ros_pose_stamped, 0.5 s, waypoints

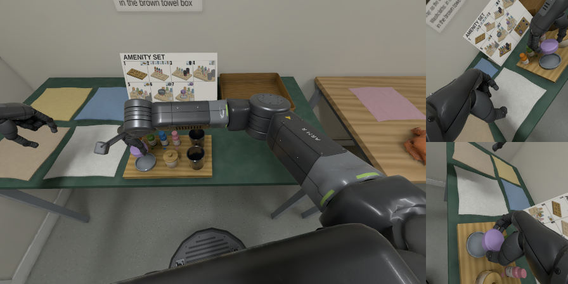R 444 175 130, 0 0 -100, 76 65 0, 49, tips 15 14 124, 24 78 126, 6 78 125, -10 43 56, -22 41 51. L 467 410 223, 0 0 -100, -82 57 0, 27, tips 15 -18 124, 16 -76 125, 6 -43 74, -10 -40 66, -21 -39 60. Base. Head -12 52. Camera 73 -11 594, 59 -13 -80, -21 -98 1
right_pose: {position: {x: 0.4439, y: 0.1749, z: 0.1296}, orientation: {x: 0.417, y: 0.909, z: -0.001, w: 0.001}}
right_gripper: {position: 0.0494}
right_thumb: {thumb_x: 0.0151, thumb_y: 0.0136, thumb_z: 0.1244}
right_index: {index_x: 0.0237, index_y: 0.0777, index_z: 0.1256}
right_middle: {middle_x: 0.0061, middle_y: 0.0783, middle_z: 0.1250}
right_ring: {ring_x: -0.0099, ring_y: 0.0432, ring_z: 0.0557}
right_little: {little_x: -0.0217, little_y: 0.0414, little_z: 0.0508}
left_pose: {position: {x: 0.4673, y: 0.4099, z: 0.2228}, orientation: {x: -0.466, y: 0.885, z: -0.001, w: 0.001}}
left_gripper: {position: 0.0269}
left_thumb: {thumb_x: 0.0154, thumb_y: -0.0177, thumb_z: 0.1241}
left_index: {index_x: 0.0156, index_y: -0.0761, index_z: 0.1254}
left_middle: {middle_x: 0.0063, middle_y: -0.0431, middle_z: 0.0741}
left_ring: {ring_x: -0.0097, ring_y: -0.0400, ring_z: 0.0658}
left_little: {little_x: -0.0210, little_y: -0.0389, little_z: 0.0597}
base: {forward: 0.0000, left: 0.0000, turn_left: 0.000}
head: {pan: -0.209, tilt: 0.909}

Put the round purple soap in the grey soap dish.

right_pose: {position: {x: 0.4457, y: 0.1834, z: 0.0788}, orientation: {x: 0.420, y: 0.908, z: 0.002, w: 0.002}}
right_gripper: {position: 0.0350}
right_thumb: {thumb_x: 0.0162, thumb_y: 0.0314, thumb_z: 0.1223}
right_index: {index_x: 0.0227, index_y: 0.0680, index_z: 0.1244}
right_middle: {middle_x: 0.0060, middle_y: 0.0695, middle_z: 0.1232}
right_ring: {ring_x: -0.0100, ring_y: 0.0426, ring_z: 0.0559}
right_little: {little_x: -0.0213, little_y: 0.0414, little_z: 0.0509}
left_pose: {position: {x: 0.4675, y: 0.4092, z: 0.2229}, orientation: {x: -0.466, y: 0.885, z: -0.001, w: 0.001}}
left_gripper: {position: 0.0268}
left_thumb: {thumb_x: 0.0155, thumb_y: -0.0181, thumb_z: 0.1241}
left_middle: {middle_x: 0.0063, middle_y: -0.0431, middle_z: 0.0742}
left_ring: {ring_x: -0.0098, ring_y: -0.0400, ring_z: 0.0658}
left_little: {little_x: -0.0208, little_y: -0.0388, little_z: 0.0597}
base: {forward: 0.0002, left: -0.0001, turn_left: 0.000}
